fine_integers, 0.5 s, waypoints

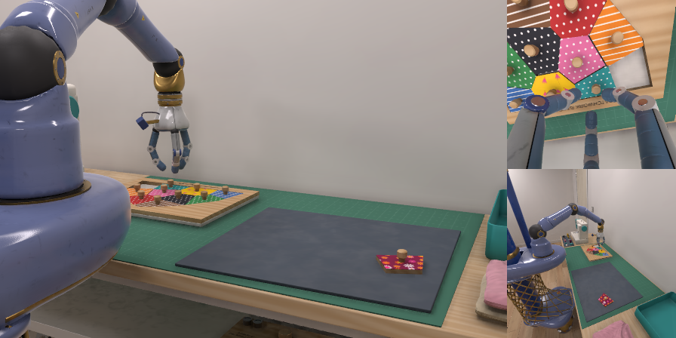R 639 173 74, 1 0 -100, 67 74 1, 34, tips 0 -25 147, 22 12 146, -22 12 146. Base. Camera -479 -627 346, 87 45 -20, 46 -89 -1
63921,17253,7427,11334,29208,64,3387,0,-2501,14670,2155,1243,14629,-2173,1218,14625,0,0,0

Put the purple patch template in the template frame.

56805,-352,8818,11353,29248,10,3441,0,-2511,14669,2248,1313,14628,-2137,1188,14673,0,2,0
